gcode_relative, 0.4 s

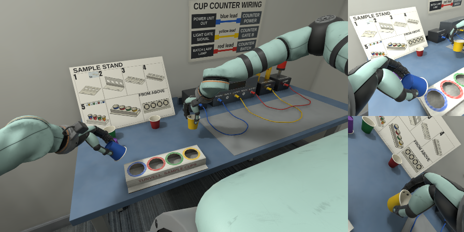R 552 -77 97, 0 0 -100, 99 17 0, 36, tips 13 14 104, 18 60 105, 4 64 105. L 481 224 121, -7 -59 -81, -99 12 -1, 33, tips 13 -15 104, 18 -61 105, 4 -61 105. Base. Camera 53 185 444, 80 -31 -51, -38 -93 -4

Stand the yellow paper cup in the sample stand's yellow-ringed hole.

T1 G91 G1 X-24.8 Y15.8 Z0.1 A0.0 B0.0 C0.0 S20.9
T2 G91 G1 X0.7 Y-20.1 Z10.0 A-14.8 B1.1 C1.2 S17.9
